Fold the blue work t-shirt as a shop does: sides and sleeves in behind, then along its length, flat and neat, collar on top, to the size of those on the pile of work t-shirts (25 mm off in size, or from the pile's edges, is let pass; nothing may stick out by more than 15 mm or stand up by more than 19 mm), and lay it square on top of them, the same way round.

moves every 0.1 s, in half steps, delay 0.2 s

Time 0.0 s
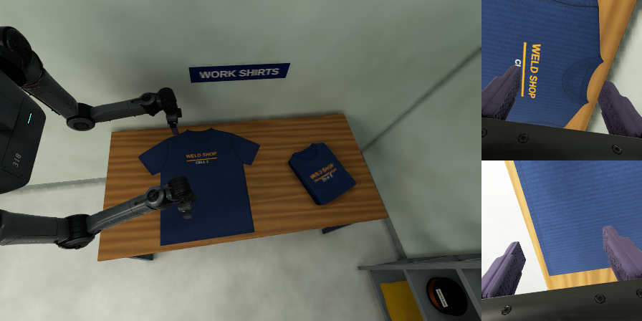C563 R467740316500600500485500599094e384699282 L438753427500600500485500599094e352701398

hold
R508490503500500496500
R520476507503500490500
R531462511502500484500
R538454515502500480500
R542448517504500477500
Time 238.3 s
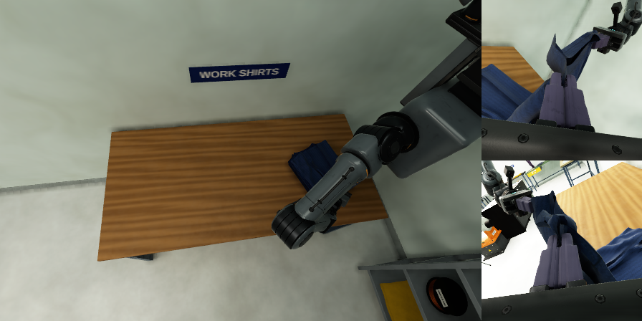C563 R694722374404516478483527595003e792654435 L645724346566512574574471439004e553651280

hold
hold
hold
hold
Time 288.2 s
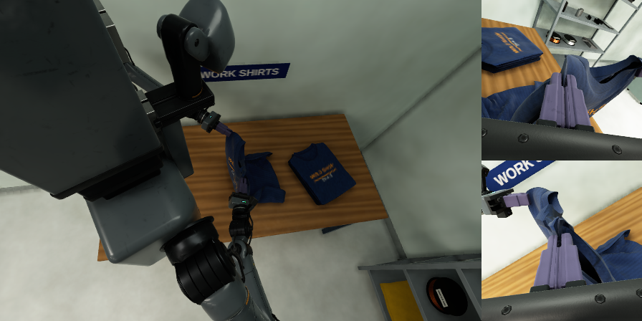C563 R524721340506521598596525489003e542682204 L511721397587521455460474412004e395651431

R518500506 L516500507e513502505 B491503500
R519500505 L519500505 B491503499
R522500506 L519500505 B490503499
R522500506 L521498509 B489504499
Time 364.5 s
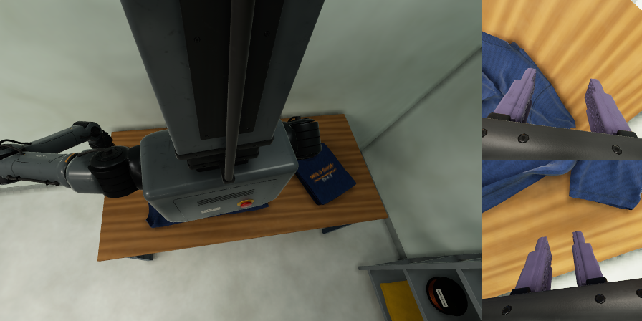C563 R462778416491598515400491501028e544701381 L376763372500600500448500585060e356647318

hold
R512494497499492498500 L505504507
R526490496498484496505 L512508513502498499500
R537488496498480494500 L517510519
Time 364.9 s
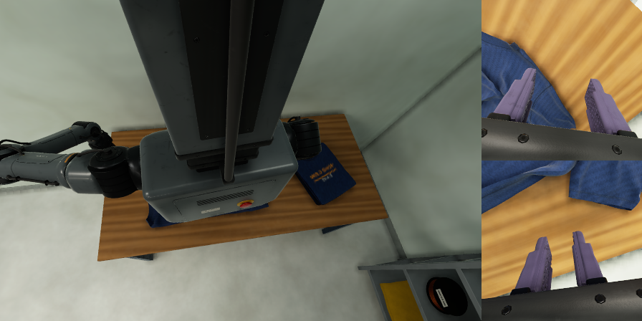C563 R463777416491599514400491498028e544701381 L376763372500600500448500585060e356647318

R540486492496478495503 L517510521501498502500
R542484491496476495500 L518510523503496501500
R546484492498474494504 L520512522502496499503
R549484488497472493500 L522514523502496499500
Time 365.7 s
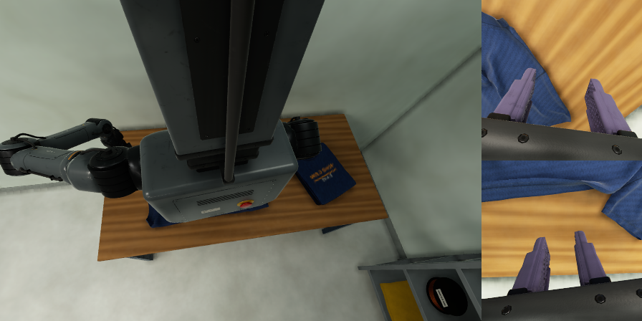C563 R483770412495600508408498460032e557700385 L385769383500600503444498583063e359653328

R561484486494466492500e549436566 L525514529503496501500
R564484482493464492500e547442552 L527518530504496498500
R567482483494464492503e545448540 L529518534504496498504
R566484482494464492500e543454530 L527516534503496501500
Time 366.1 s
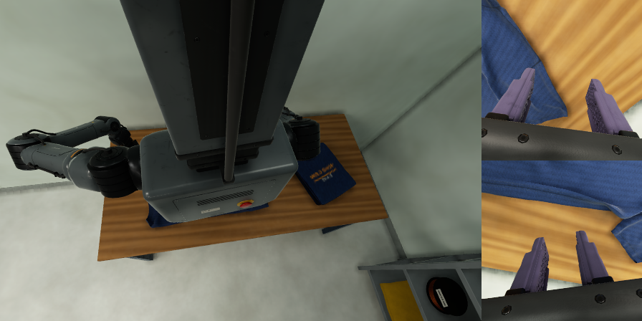C563 R496766409499600504421502439035e567687399 L390772389500600505441496581058e362657334

R566484482494464492500e541454526 L526516532503496501500
R566484482495462493500e545450525 L526518532503496501500
R564486482497462497503e551448520 L528518532503496501500
R566488482497464499500e556444516 L529516534504496500500
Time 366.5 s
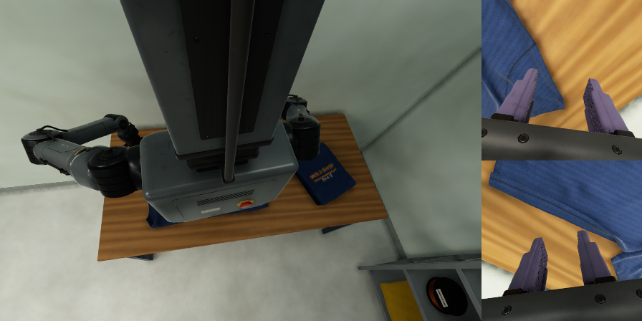C563 R510762405504600501441504419038e577676405 L396776397499600507439494579056e367661341

R565488480498464501500e557442511 L528516532504496498503
R563488479498464501500e555442508 L526516532502496499500
R561488479498466501500e554452500 L526516532503496501500
R559488480499466503500e559464487 L526516531503496501500
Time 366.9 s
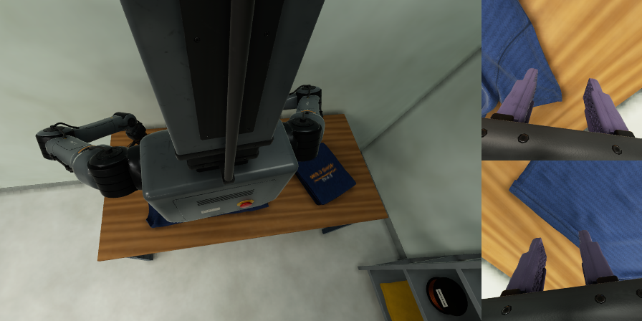C563 R524760401504600501466503406041e590664408 L402780404499600509436493577056e372665347

R558490478499466503503e562474477 L525516529503496501497
R556492479498468501500e560478473 L525514529
R554492480498470501504e557480470 L523514530504498500500
R553492481498472501500e554480467 L521512526504496500500
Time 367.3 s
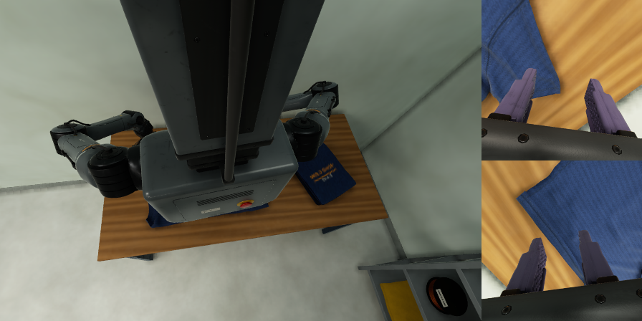C563 R537757396502600501491501400041e603657403 L408783410498599511435491575057e378669352

R548494480498474501500e550480469 L521512524502496499500
R545496484499476503500 L521512524502498499500
R541496485499476503500 L517512521503498501500
R539496484500478500500 L516510517
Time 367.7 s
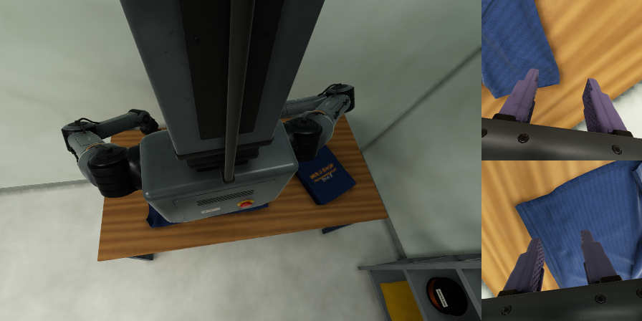C563 R548756392500600500512500401045e614653396 L412786416498599513433489573054e383672356

R533496486500482500500 L513508516502498499500
R520498492500488500500 L509504511
L503502503500498500500
hold
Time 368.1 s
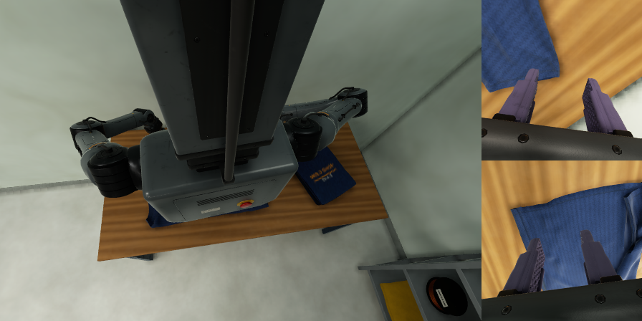C563 R555755389500600500525500403045e621650390 L416788420498599514432489572054e386673358

R500500500
R502500499500500500504 L500500500
R501508493
R502518484
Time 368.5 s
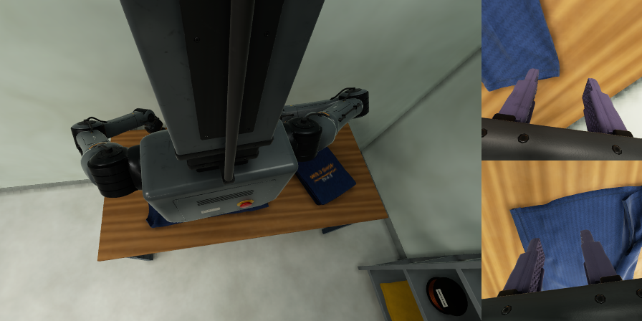C563 R555755389500600500526500403045e621650390 L415788420498599514431489572054e387673359

R501526476
R501530471500498500505
R502534467
R503538464500500500497
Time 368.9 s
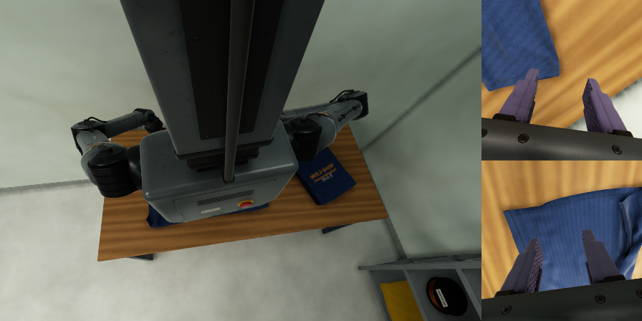C563 R556760384500600500527500404050e621653389 L415788420498599514431489572054e387673359

R503540460500498500500
R503542460
R505544459
R503544455501498502500e495522493
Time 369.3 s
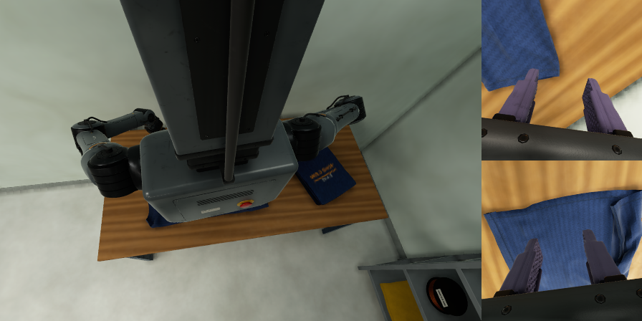C563 R556769376501600500528500404047e620658387 L415788420498599514431489572054e387673359

R503546455
R504546457500498500500
R503544455498498501500
R502542458500498500505
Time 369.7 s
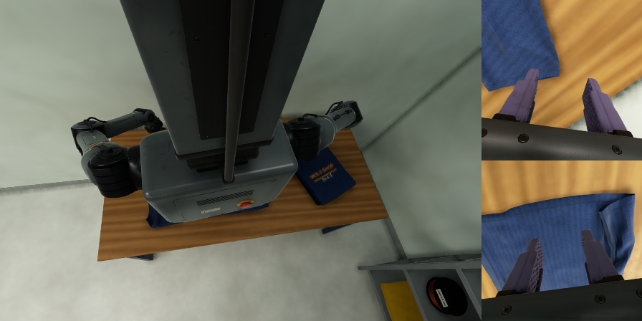C563 R557780366500600500529500404047e618664386 L415788420498599514431489572054e386674359

R503542460500498500500
R503540460
R503536464501498502500
R504534468501498502497
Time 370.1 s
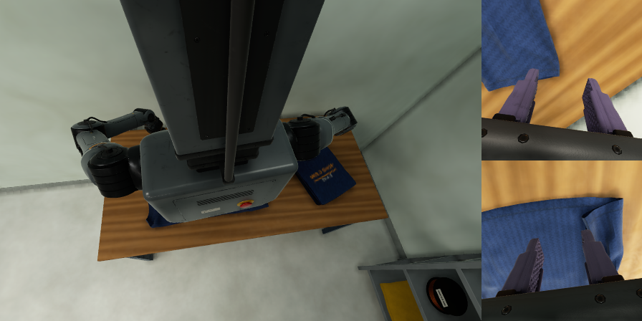C563 R558789357500600499530499405052e616671384 L415788420498599514431489572054e386674359

R502530473500498500500
R501526476e495522483
R501516482500500500507e502514480
hold
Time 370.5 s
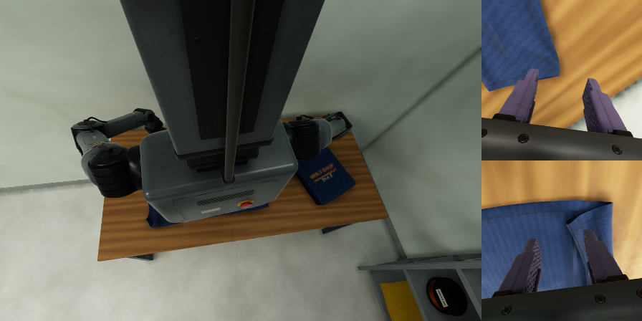C563 R558796351500600500532500405049e614676381 L415788420498599514431489572054e386674359

hold
R499500503
hold
hold
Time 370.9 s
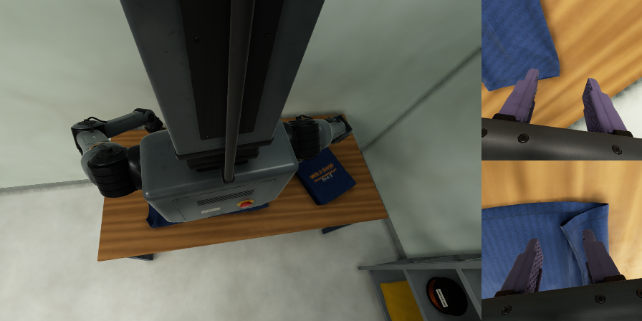C563 R559797350500600500531500405049e614677380 L415788420498599514431489572054e387673359

hold
R499508498500498500500
R499516498
R498522496500496500500
R498526496500496500503
R498528494500496500500
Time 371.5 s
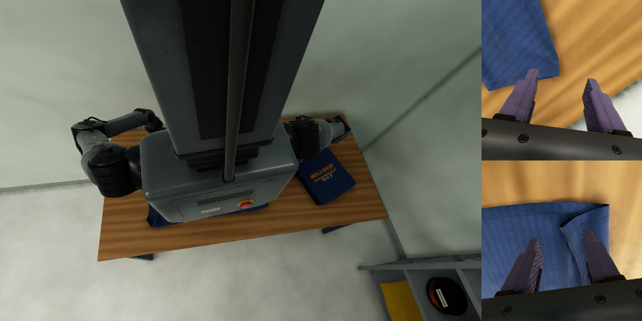C563 R559799350500600500533500405049e613679380 L415788420498599514431489572054e387673359

R498528496500494500500
R499528498
R498526496502496499495
R498522496500496500500
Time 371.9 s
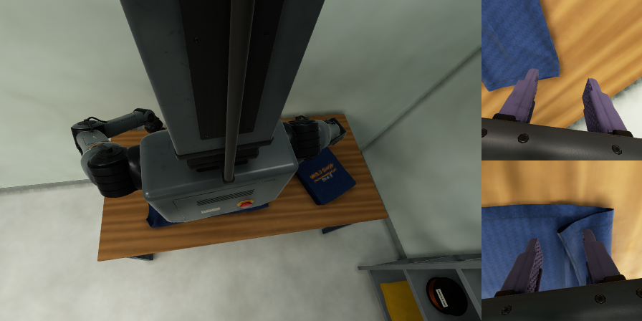C563 R558805349500600500536500407052e609683379 L415788420498599514431489572054e387673359

R498518496500496500500
R500510500500498500504
hold
hold
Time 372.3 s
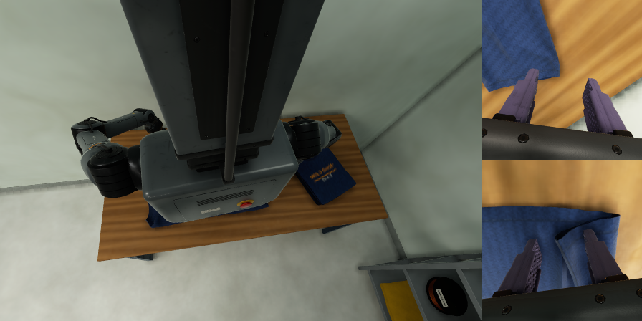C563 R558810348500600500539500408051e607685379 L415788420498599514431489572054e387673359

R500500500500500500491
hold
R500500500500500500491
hold
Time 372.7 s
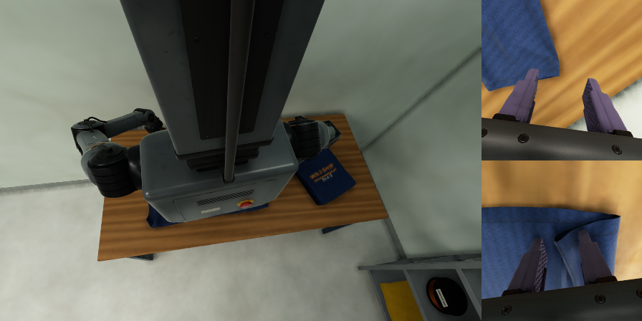C563 R558810348500600500539500408037e607685379 L415788420498599514431489572054e387673359

R500500500500500500490
hold
R500500500500500500491
hold
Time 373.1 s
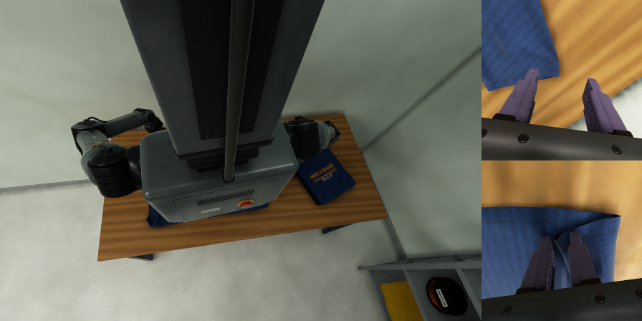C563 R558810348500600500539500408018e607685378 L415788420498599514431489572054e387673359

hold
hold
R500500500500500500495
hold
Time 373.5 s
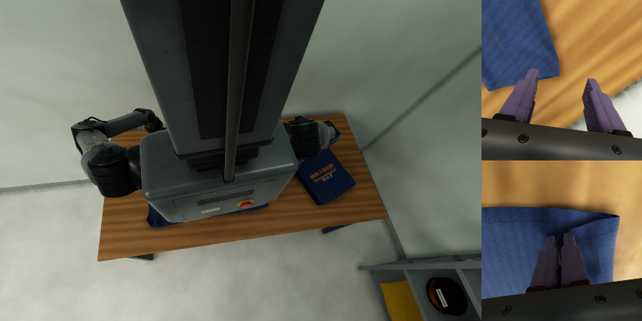C563 R558810348500600500539500408008e607685378 L415788420498599514431489572054e387673359

hold
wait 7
R502492506500502500500
R506482508
R507476512502504499500
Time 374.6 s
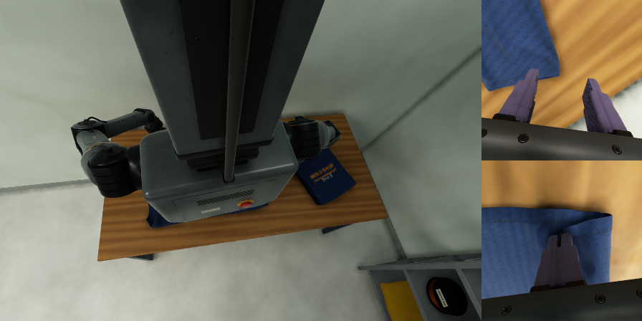C563 R558809348500600500538500408002e608685379 L415788420498599514431489572054e387673359

R508476514502504499500
R507480517500504500500
R508484520500506500500e513480510
R508490525500506500500
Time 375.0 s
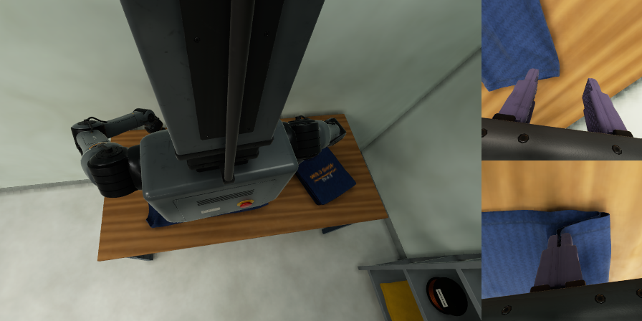C563 R560804351500600501536500407002e611680379 L415788420498599514431489572054e387673359

R508496529500506500500
R507498532500506500500
R507500534500506500500
R505502533500506500500
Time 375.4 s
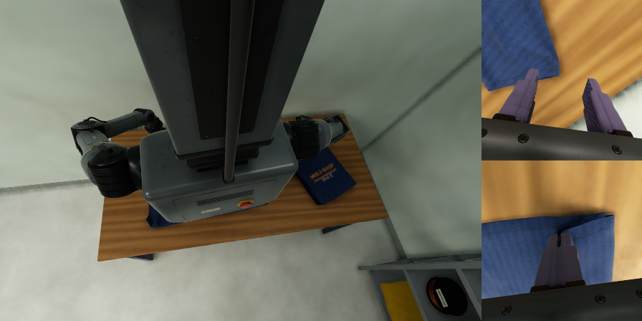C563 R561803358500600501531501405002e613678381 L415788420498599514431489572054e386674359

R501504528500506500500
R496510523500506500500
R497518519
R497520514500502500500
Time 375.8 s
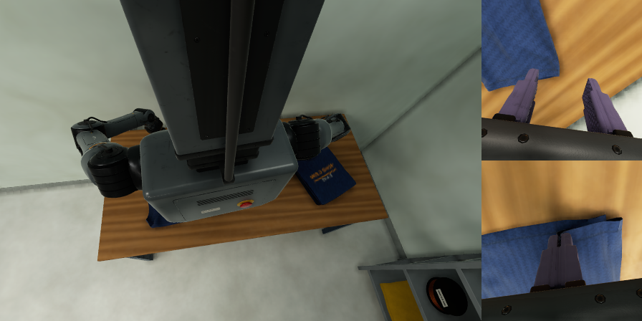C563 R562804364500600501527501404002e613677382 L415788420498599514431489572054e386674359

R498518512500504500500
R500512506
hold
hold
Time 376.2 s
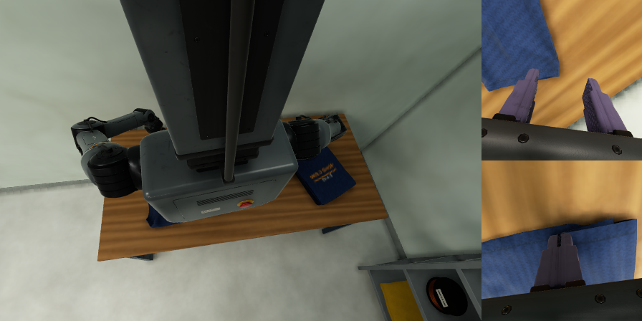C563 R561808366500600501525501403002e610679382 L415788420498599514431489572054e387674359

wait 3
R500504496
R501508491498500501500
R501510487
R500508489500500500516
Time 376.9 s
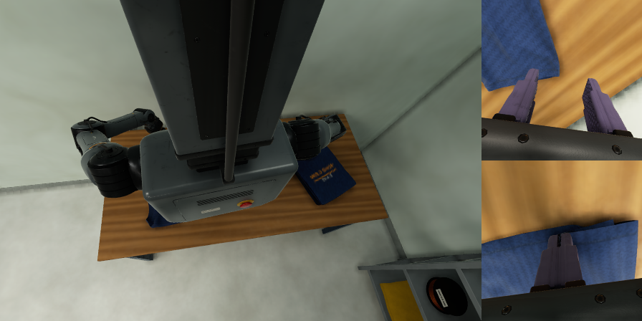C563 R561808366500600500525500403002e610680382 L415788420498599514431489572054e387674359

R500504494
hold
hold
hold
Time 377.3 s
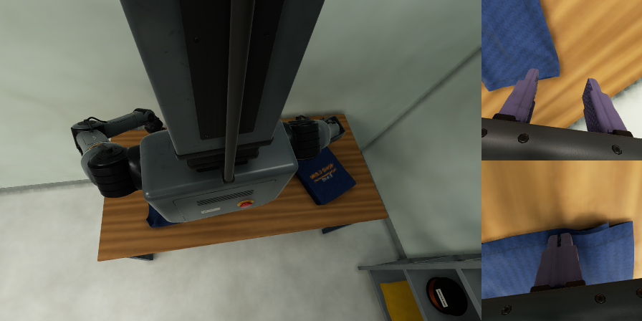C563 R561810364500600500525500403002e610681381 L415788420498599514431489572054e387674359

hold
R500500500500500500507
hold
hold
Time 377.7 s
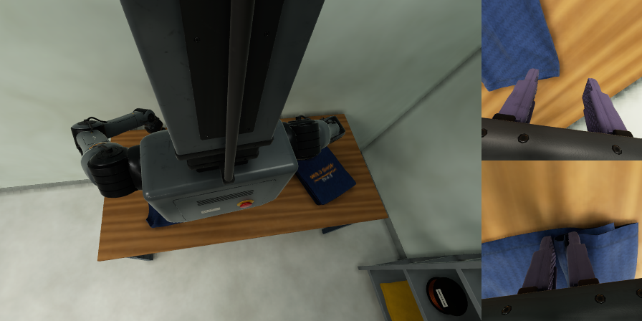C563 R561810364500600500525500403025e610681381 L415788420498599514431489572054e387674359

hold
R500498500
R499486503
R500472504500500500503e510480509 L500500500500500500503
R499464509 L501504502
R498462512500500500506 L501508502
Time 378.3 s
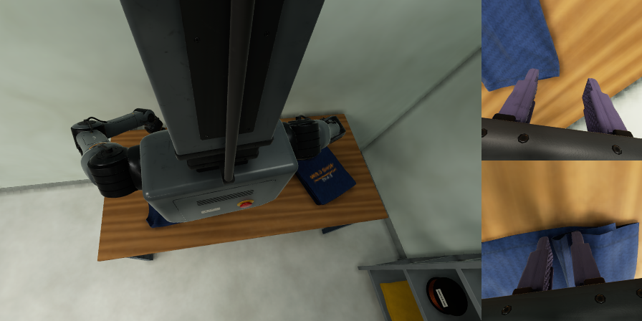C563 R561807364500600500525500403025e611679382 L415788420498599514431489572054e387673359

R495462515 L501510502498498501495
R495464519500500500505 L502508504498498501494
R492466529 L502510506
R491466536500500500506 L502512504499498498500
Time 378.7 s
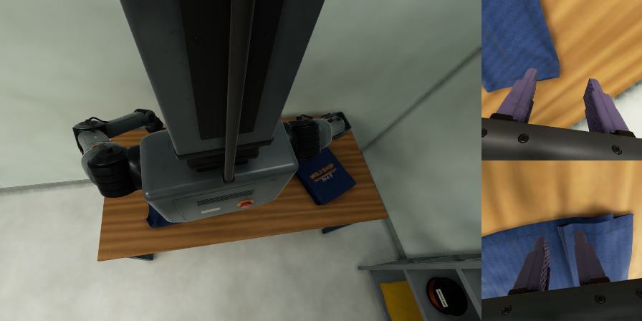C563 R561799367500600500525500403036e614673383 L416789420498599513431489571057e389675360

R486466545 L501512502
R485466554499500498507 L502512504498498501500
R483468559 L502514504498498501500
R483472563498500501506e487484527 L502514506497498499497
